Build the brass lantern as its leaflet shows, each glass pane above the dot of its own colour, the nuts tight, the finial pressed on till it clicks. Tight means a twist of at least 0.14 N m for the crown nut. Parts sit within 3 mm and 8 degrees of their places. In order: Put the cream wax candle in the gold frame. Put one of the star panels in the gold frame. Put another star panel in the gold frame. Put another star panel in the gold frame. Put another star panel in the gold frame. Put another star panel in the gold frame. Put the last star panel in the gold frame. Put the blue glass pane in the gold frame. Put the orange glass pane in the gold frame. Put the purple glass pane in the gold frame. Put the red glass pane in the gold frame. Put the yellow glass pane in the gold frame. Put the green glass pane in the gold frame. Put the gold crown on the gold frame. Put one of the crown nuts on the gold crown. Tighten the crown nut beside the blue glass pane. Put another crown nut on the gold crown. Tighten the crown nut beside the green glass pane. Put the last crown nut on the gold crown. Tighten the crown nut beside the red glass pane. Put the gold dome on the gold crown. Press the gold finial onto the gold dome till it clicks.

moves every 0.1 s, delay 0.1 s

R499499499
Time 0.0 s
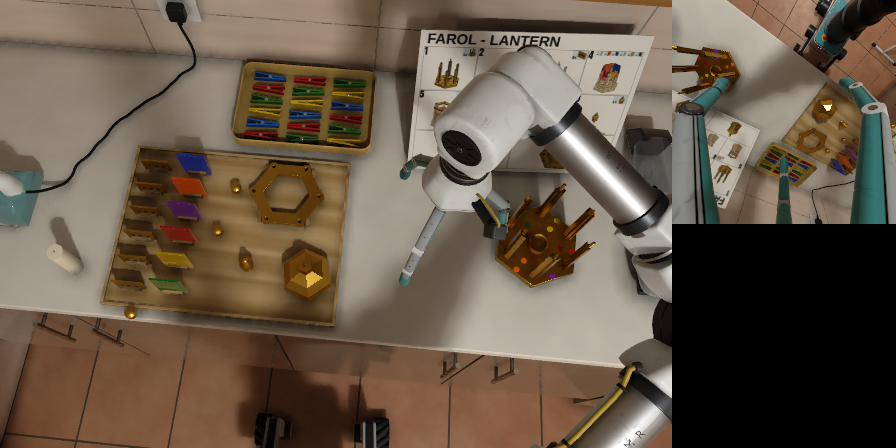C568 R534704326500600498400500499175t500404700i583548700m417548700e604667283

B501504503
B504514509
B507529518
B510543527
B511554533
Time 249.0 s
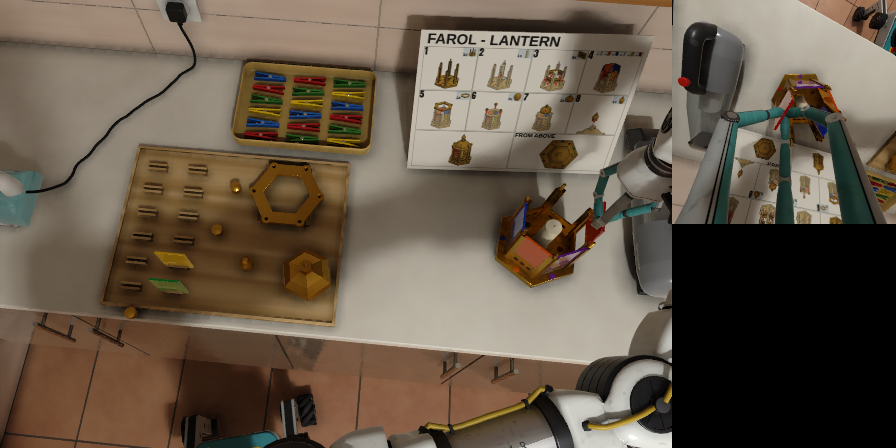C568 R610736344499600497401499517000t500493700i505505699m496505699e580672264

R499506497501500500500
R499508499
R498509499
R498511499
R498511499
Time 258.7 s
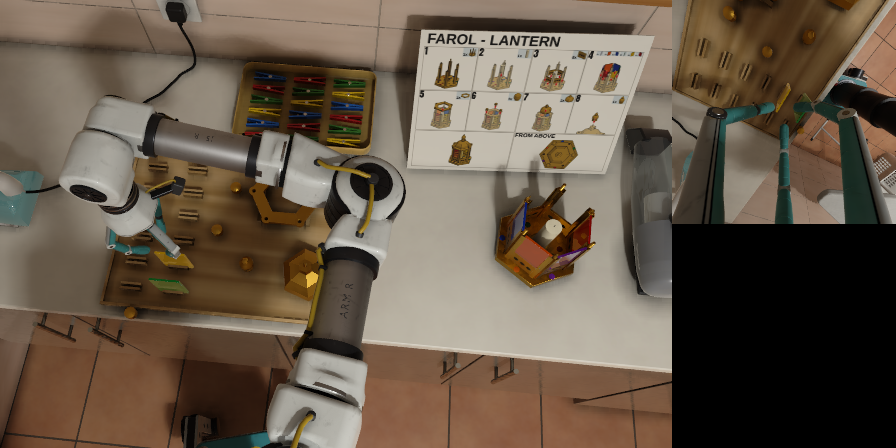C568 R423747334501600499495499400034t500477700i520512700m480512700e507688331

R499509499t500501500m501499500
R499517498
R499522498i499499500
R499526498
R499526499t500502500m501500500
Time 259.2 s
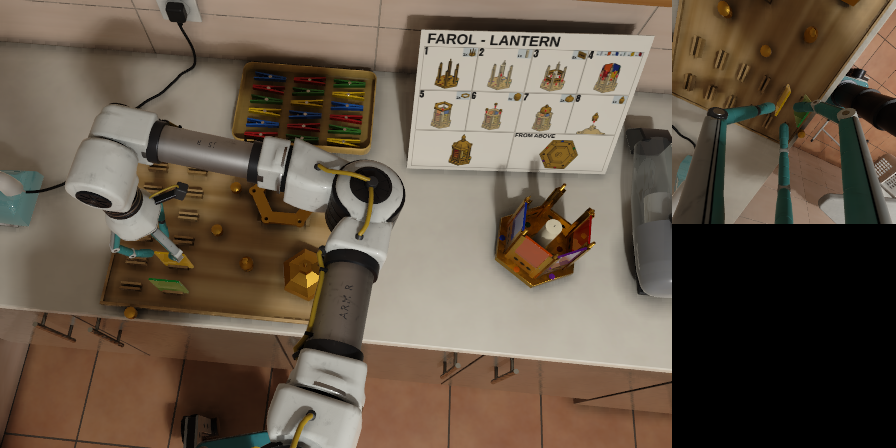C568 R423753334501600499495499400032t500478700i519511700m481511700e507691331

R500525499i499499500m501499500
R499523499m501500500
R499519498m501499500
R499514499
R499508498
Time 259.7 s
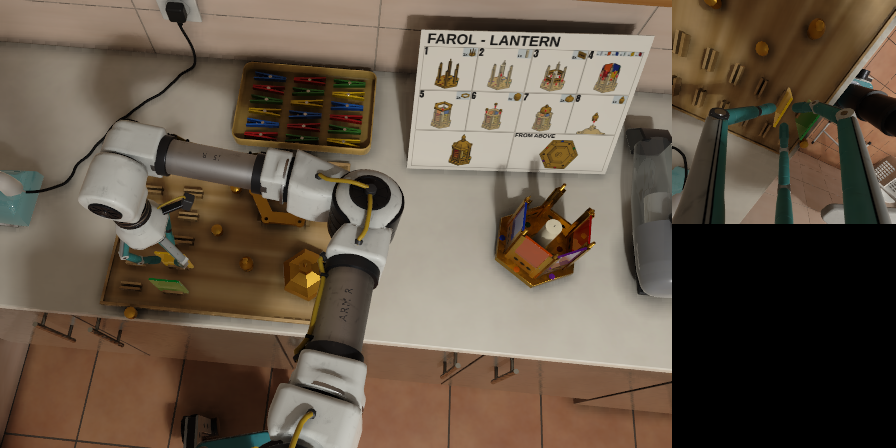C568 R423763334501600499495499400029t500479700i518510700m482510699e508696330

R499503499
hold
Rt500504500i497499500m502499500
Rt500506500i495497500m504498500
Rt500506500m504498500
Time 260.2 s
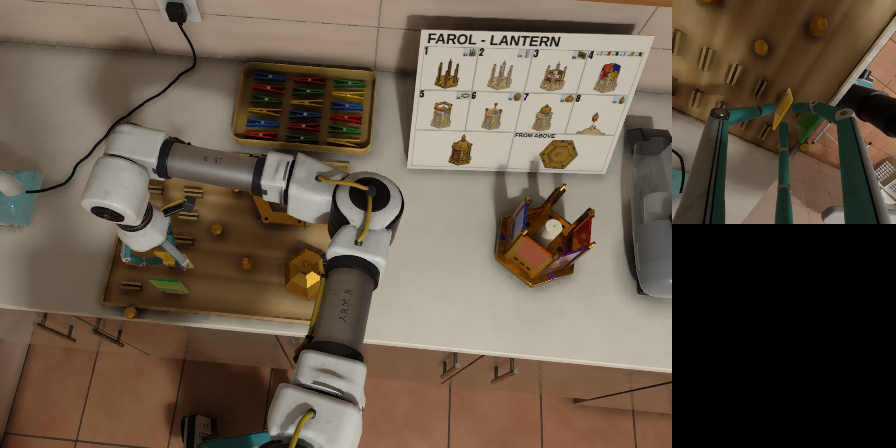C568 R423764334501600499495499400023t500483700i516509700m484509699e508697329

Rt500506500i495497500m504498500
Rt500506500i495497500m504498500
Rt500506500i495497500m504498500
Rt500506500i495497500m504498500
Rt500502500i499500500m504497500
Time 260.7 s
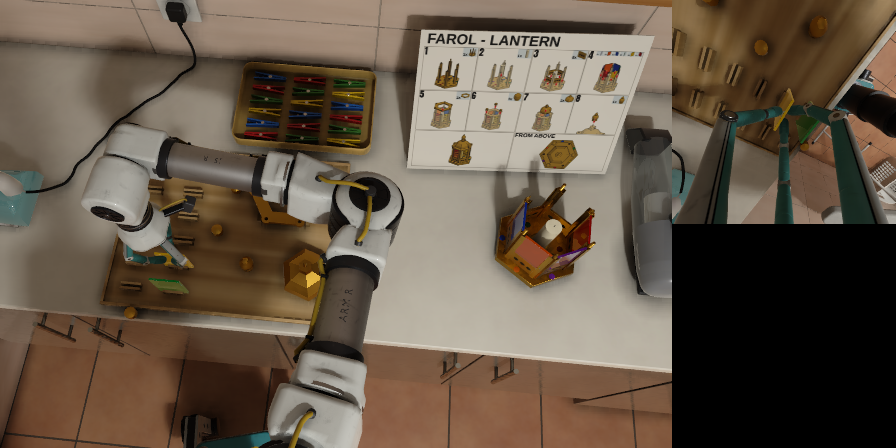C568 R423764334501600499495499400008t500491700i509506700m490506700e508697329

Rt500501499m504497500
Rm505497500
Rm505496499
Rt500505498i495496498m504497498
Rt500511496i489493495m509493495
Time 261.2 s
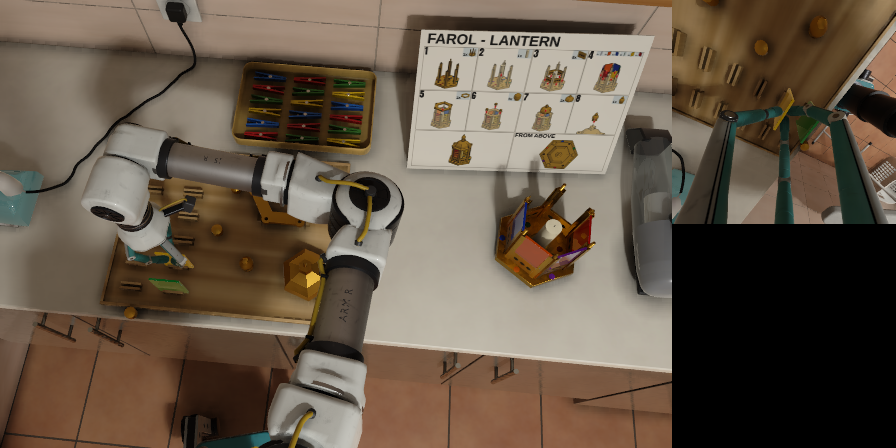C568 R423764334501600499495499400005t500491700i508506700m494505700e508697329

Rt500516494i484490493m514490493
Rt500516494i486490493m514489492
Ri485490493m515489492
hold
R499496499i486490493
R499490499
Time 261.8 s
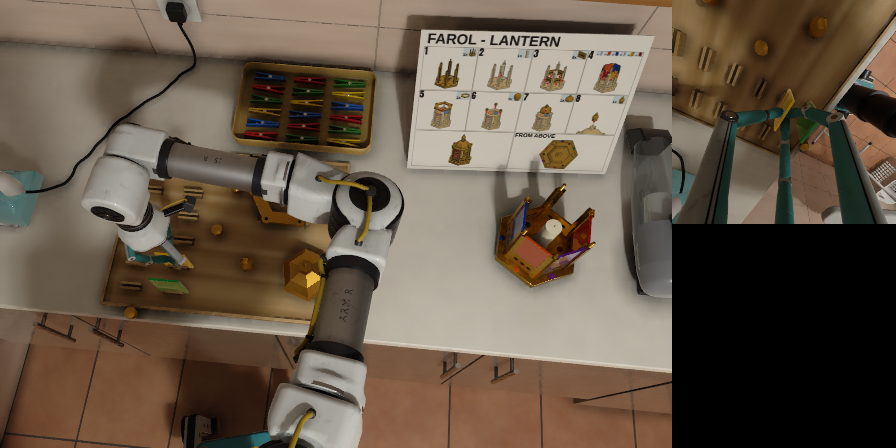C568 R423764334501600499495499400001t500493699i504505698m496505699e508697329

R499484499
R499479498
R499474498
R499466498
R499455499
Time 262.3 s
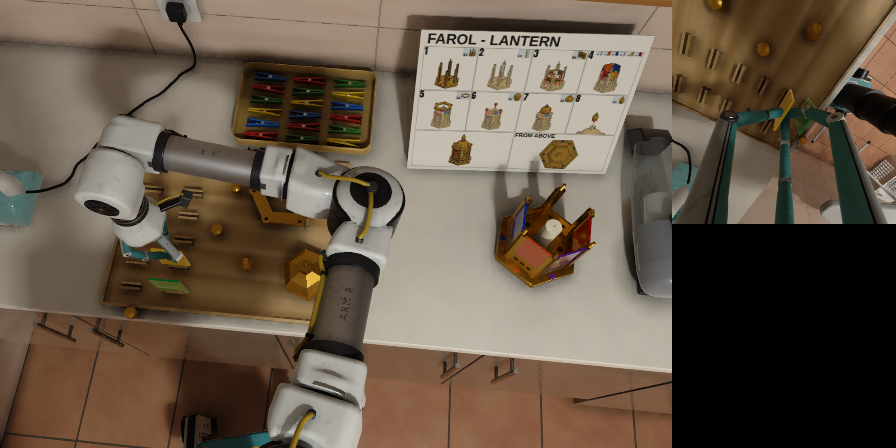C568 R423756334501600500495500400001t500493699i504505698m496505699e508693330

R499445498
R510445500500501499500
R528455502500503499500e526469496
R547470504500505499500e547471488
R561481505500506500500e559478480
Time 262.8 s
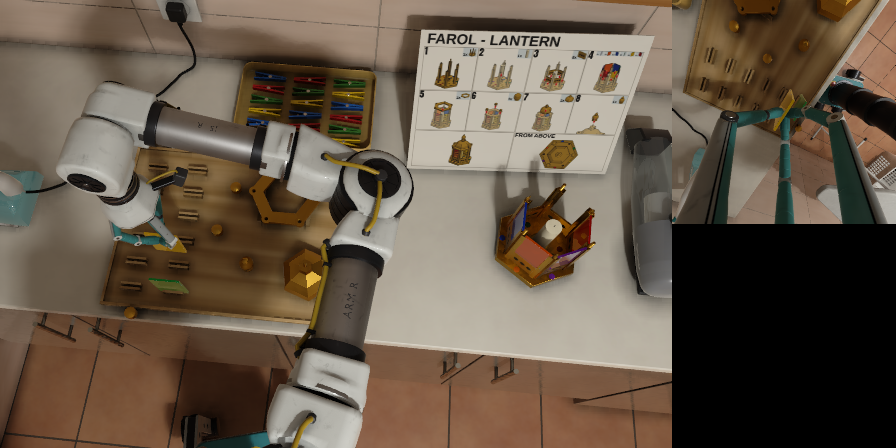C568 R428737335502600500494500400000t500493699i504505698m496505699e510684331

R566487505500506500500e563488474
R567489506500507500500
R567490506500507500500
R567491505499507499500
R567491505499507499500
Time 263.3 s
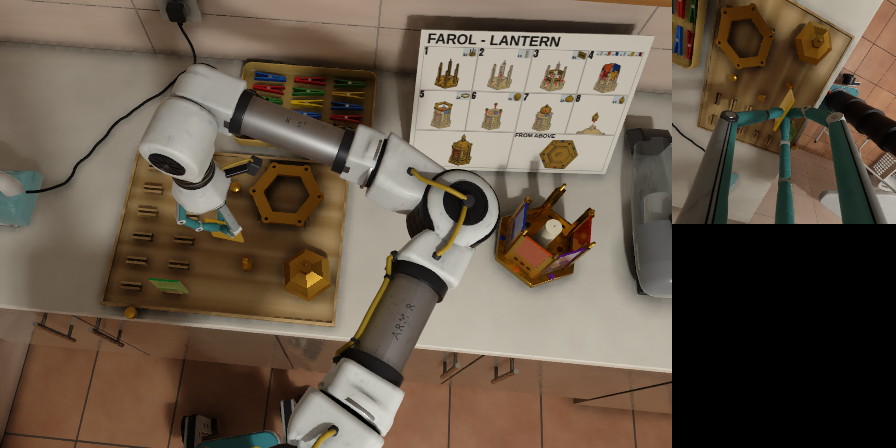C568 R455732338501600500484500401000t500493699i504505698m496505699e535678322

R567491505500507499500
R567490506500506499500
R568490506500506499500
R568489506500507499500
R568490506500507500500e538493453
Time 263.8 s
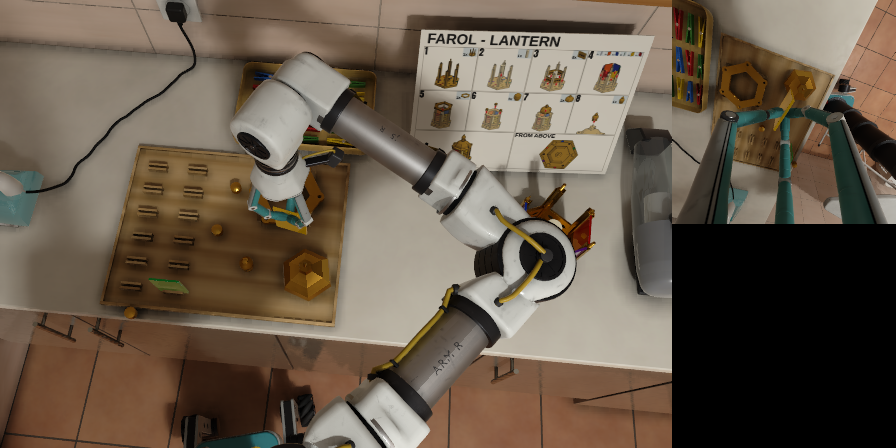C568 R487729342501600499474500403000t500493699i504505698m496505699e559676302

R567490505500507500500
R567490505500507499500
R567490505500507499500
R567489506500507499500
R567489507500507499500
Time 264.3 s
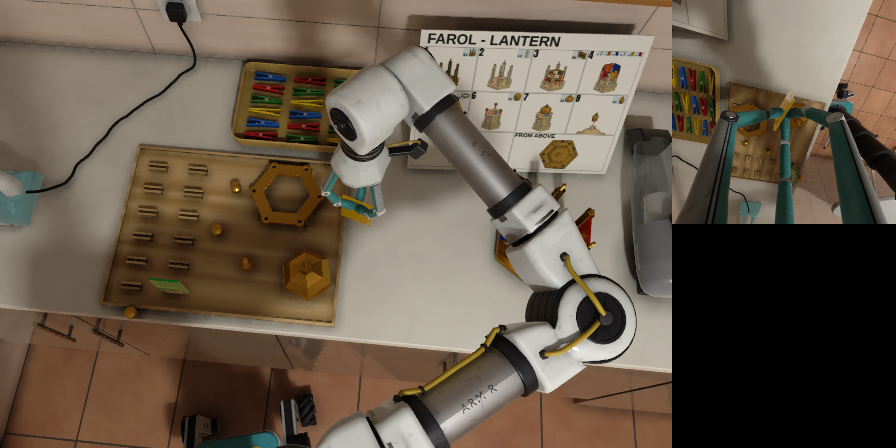C568 R512725345501600499465499406000t500493699i504505698m496505699e569675288

R567489507501506499500
R568490506501506499500
R568490505501507499500
R569490505500507499500
R568490505500507499500
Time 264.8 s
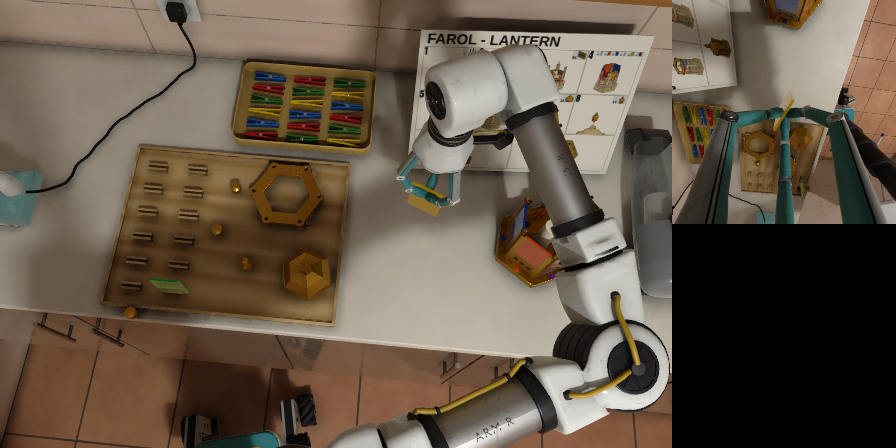C568 R544721349501600499455500411000t500493699i504505698m496504699e576674274

R567490506500506499500e504495488
R567491506500507499500
R567493506500507499500
R568496506499507498500
R568499507499507497500
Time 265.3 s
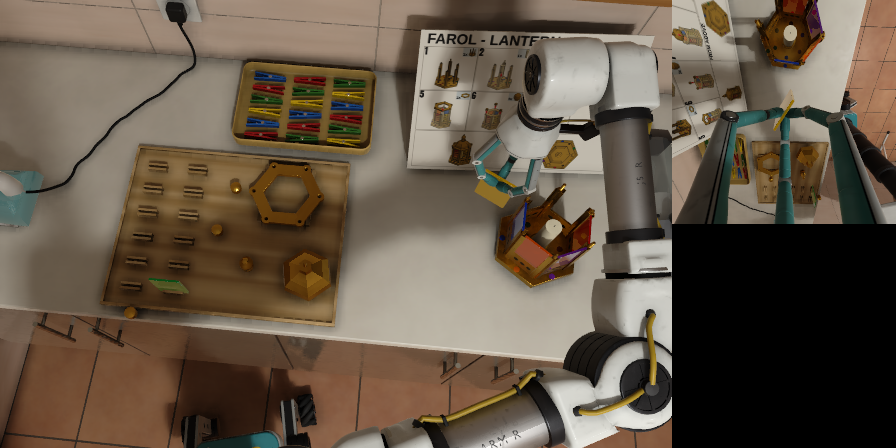C568 R572719352501600498447499415000t500493699i504505698m496504699e577672271

R567499507499507497500
R565500506499507497500
R563500505498506497500
R556502505499506496500
R545505504499505497500
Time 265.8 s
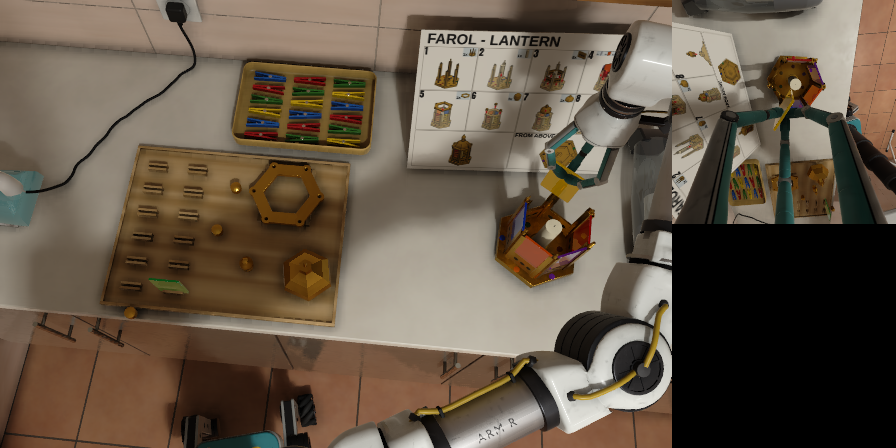C568 R600719356503600495439498421000t500493699i504505698m496504699e574671278

R530511503
R516517501
R506521499500501498500
R501519498
R499514498
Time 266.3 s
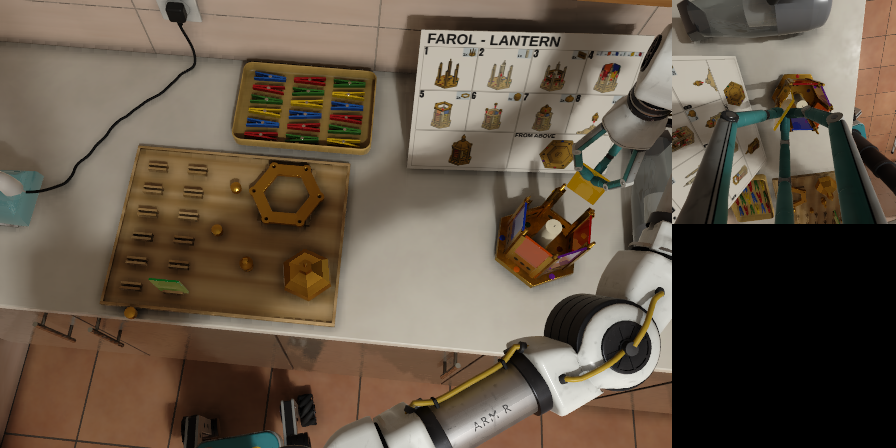C568 R608726357505600494436499423000t500493699i504505698m496504699e573672281

hold
R498502498
hold
hold
hold
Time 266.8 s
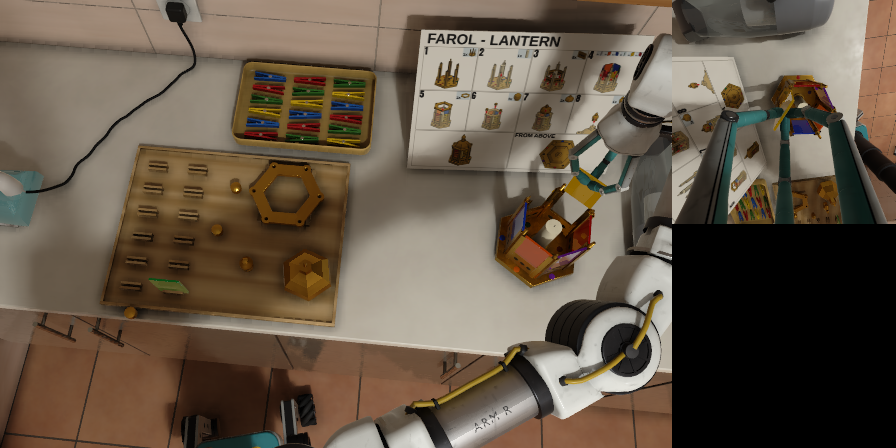C568 R608729357505600494436499423000t500493699i504505698m496504699e573673280

hold
hold
hold
R497497498
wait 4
R499499498501498498500
R500500498502497497500
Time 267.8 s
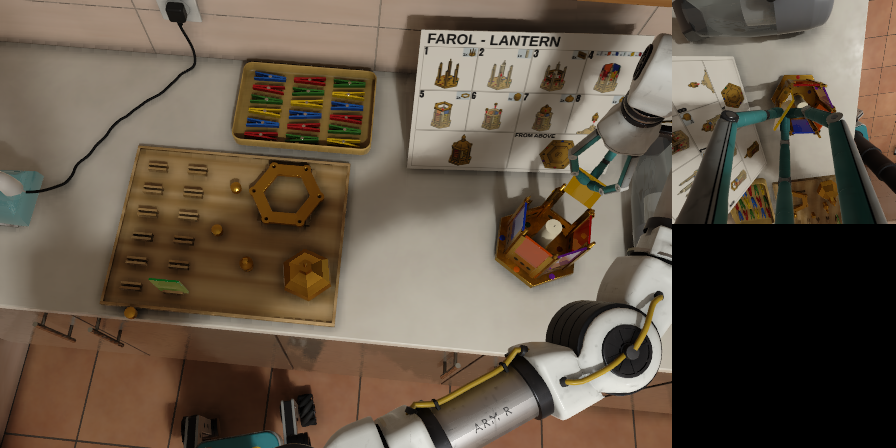C568 R608728357505600495436499423000t500493699i504505698m496504699e574673280

R500501498
R499501498
R498501498
R498501498
R498501498
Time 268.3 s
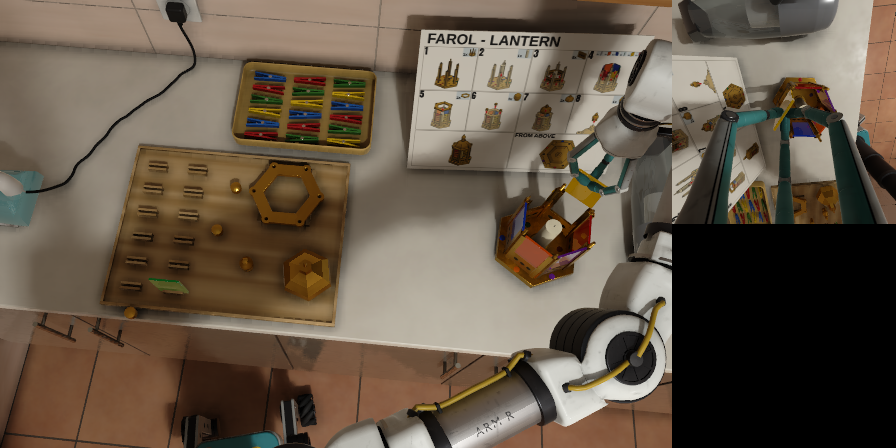C568 R608730357508600496438502421000t500493699i504505698m496504699e575673278

R499501498
R498501498
hold
R498500499
R498499499
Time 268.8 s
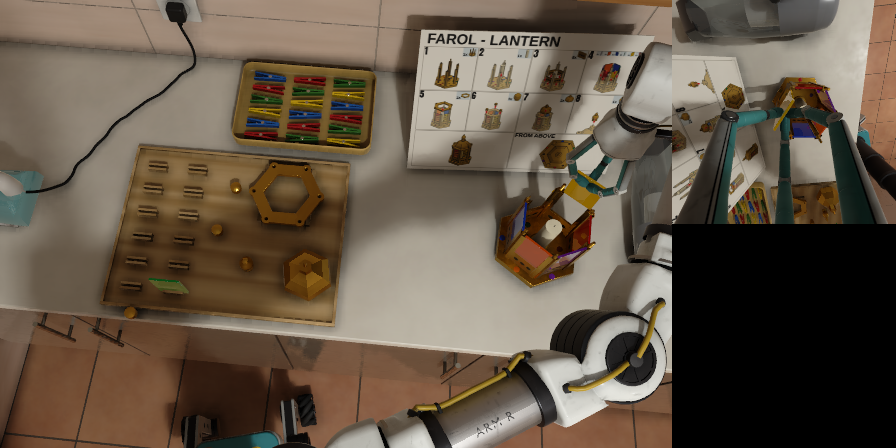C568 R608731357508600496438502422000t500493699i504505698m496504699e575674277

R497500499
hold
R498500498
R499501498
R500502497501500501500
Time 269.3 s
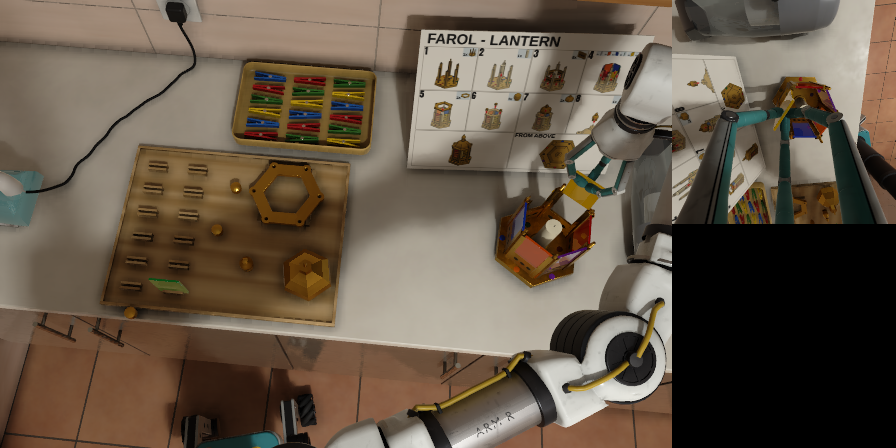C568 R608731357508600496438502422000t500493699i504505698m496504699e575674277

R501503497502500502500
R502504496503500503500
R502504496503500503500
R501505496503500503500
R500505497
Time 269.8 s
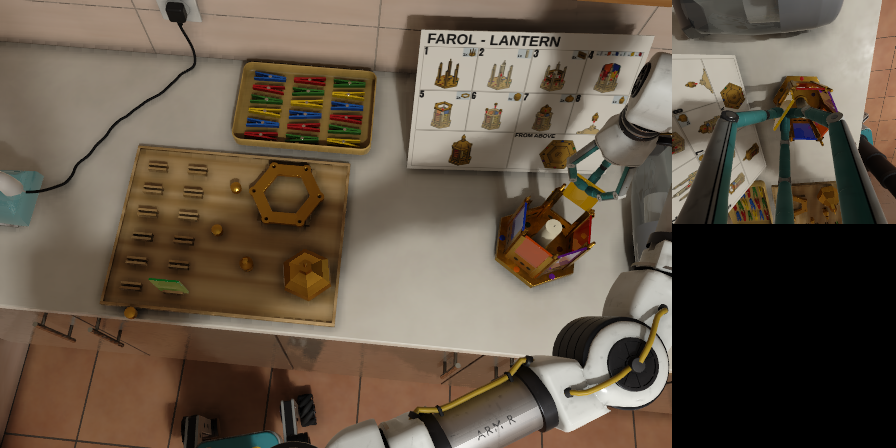C568 R609734357504600499438502422000t500493699i504505698m496504699e576674275

R500504497m515490493
R499502497
R499500498501500500500
hold
hold
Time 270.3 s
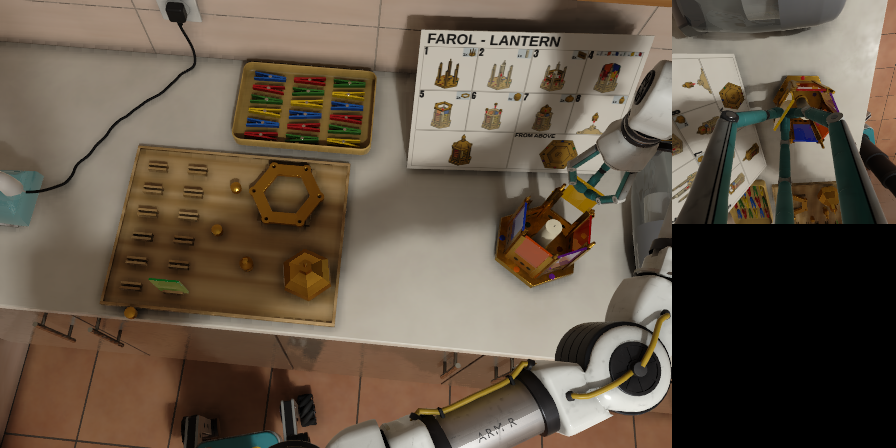C568 R609736356503600501438503422000t500493699i504505698m496505699e576675274

hold
R498501498
R498503498
R498506498
R498507498
R498509498
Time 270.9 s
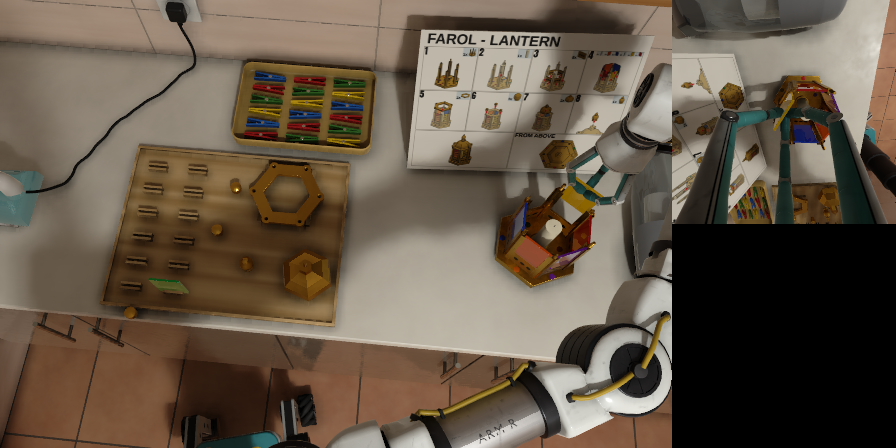C568 R609737356503600501438503422000t500493699i504505698m496505699e576675274

R498509497
R499510497
R499511498
R498512498
R498513499
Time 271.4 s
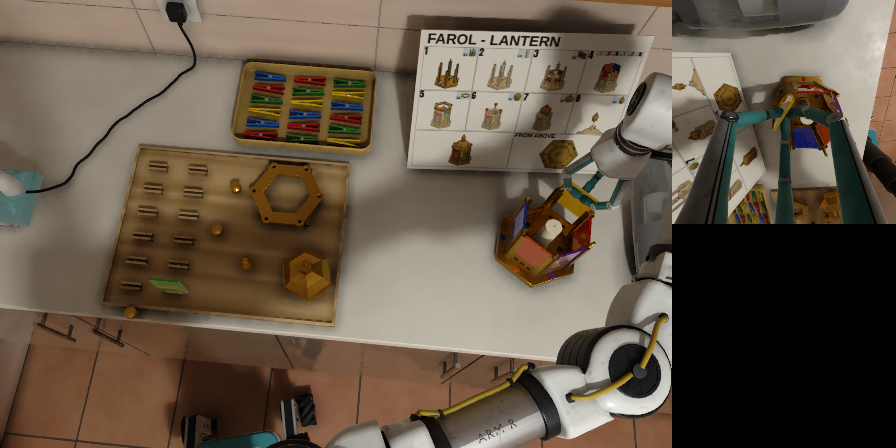C568 R609742356503600501438503422000t500493699i504505698m496505699e576676273

R498514498
R499514498
R499512499
R499509499
R498507499
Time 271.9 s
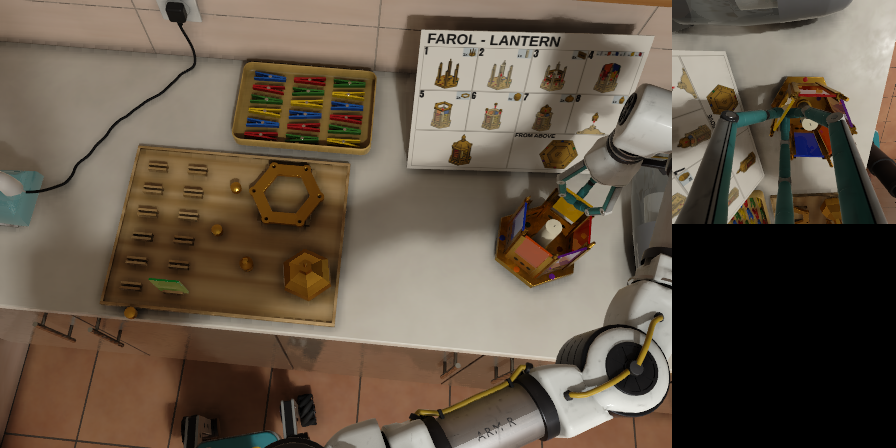C568 R609748356503600501438503422000t500493699i504505698m496505699e577677273

R498506498
R498505498
R499504498
hold
R499501499
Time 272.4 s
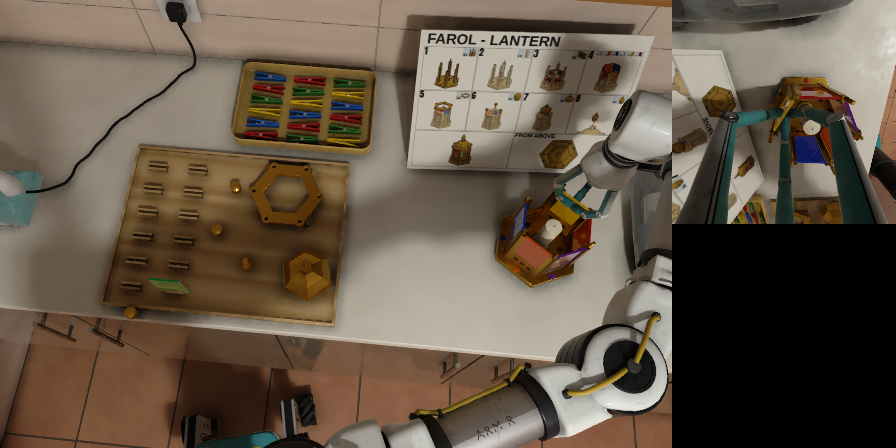C568 R609752356503600501438503422000t500493699i504505698m496505699e576678273

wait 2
Rt500511496i490492495m511492495
Rt500504499i496497499m504497499
R499499498t500499500i501500500m499500500
Rt500499500i501501500m499501500
Rt500498500i502501500m498501500
Rt500498500i502501500
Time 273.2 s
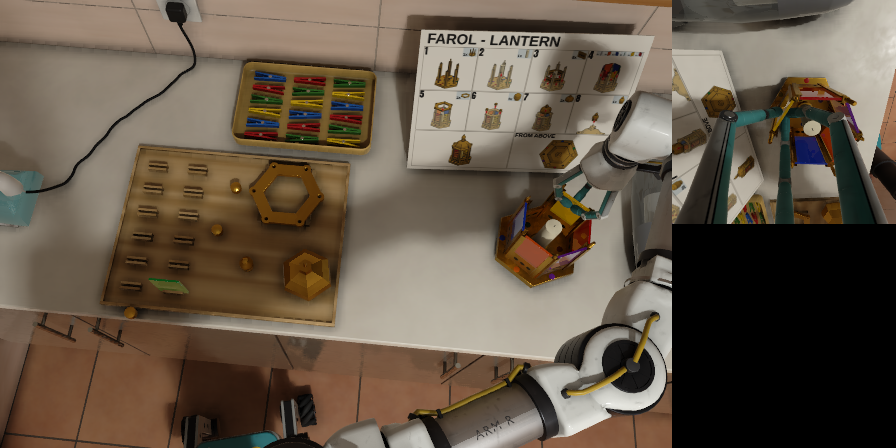C568 R609752356503600501438503422004t500491699i506506698m494506699e576678273

Rm498501500
hold
Rt500498500i502500500m497501500
Rt500495500i506501501m494502500
Rt500495500
Rm496501500
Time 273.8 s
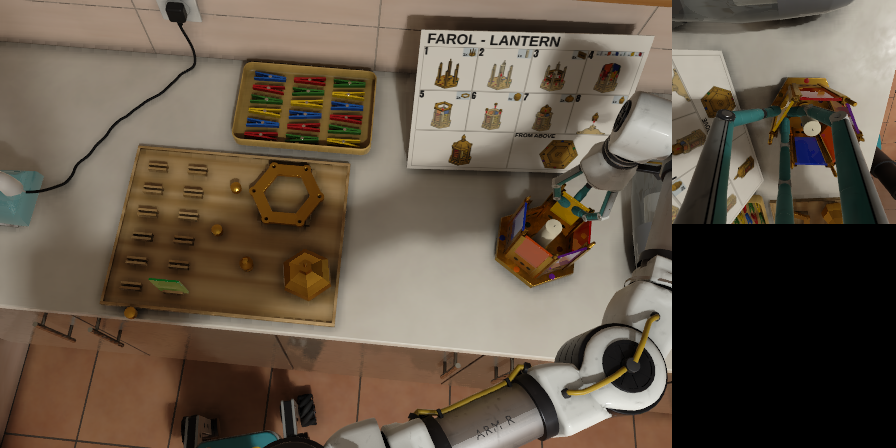C568 R609752356503600501438503422015t500486699i511507699m489508699e576678273

Ri502501500
R498497499
R498496499
R498492498
R498486498t500499500i501500500m499500500
R498476498
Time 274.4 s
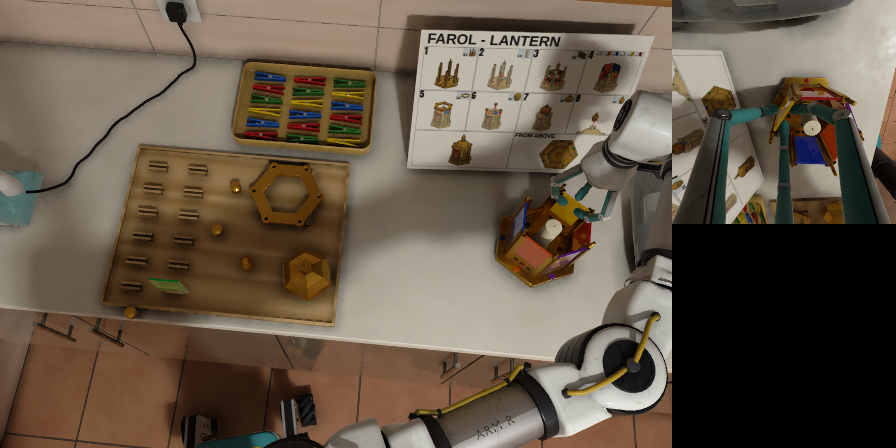C568 R609751356503600501438503422020t500484699i514508699m486509699e576678273

R498468498
R499464498
R499464498
R499471498
R499478499
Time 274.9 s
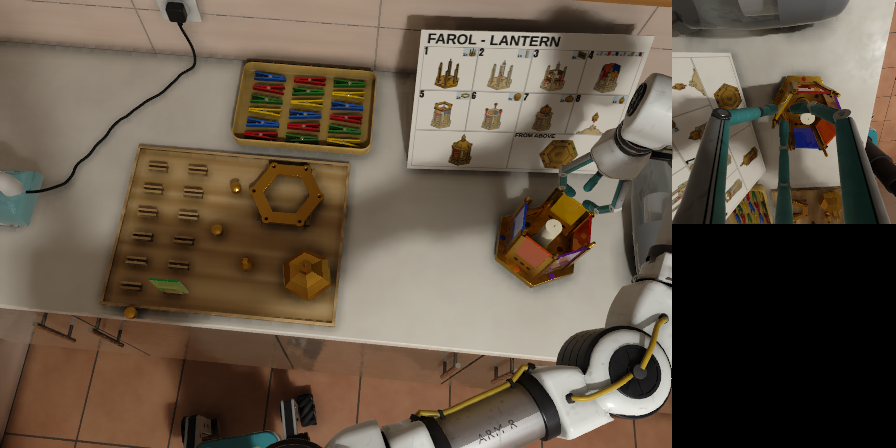C568 R609738356503600501438503422021t500483699i515508699m485509699e576675273

R499487499
hold
hold
R498498498
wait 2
R492498497
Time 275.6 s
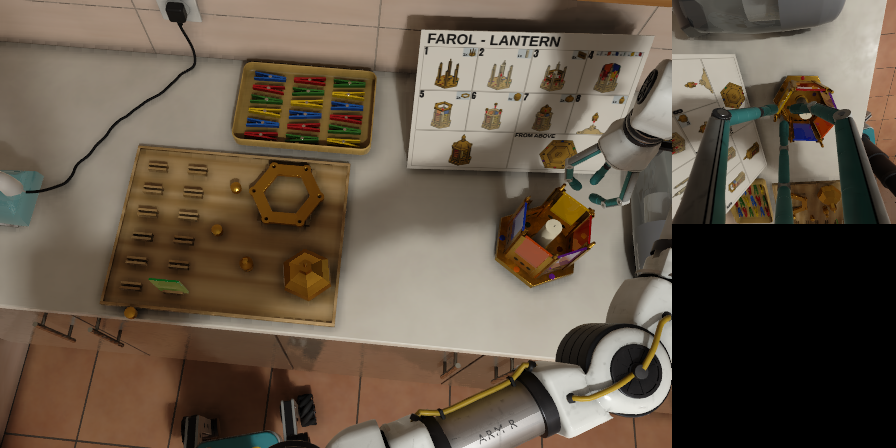C568 R609734356503600501438503422021t500483699i515508699m485509699e576675274

R484497496500499500500
R471496494500498500500
R461495492500496501500t500498500i501501500m499501500
R449494490499495501500
R440494489499494501500i502501500m498501500
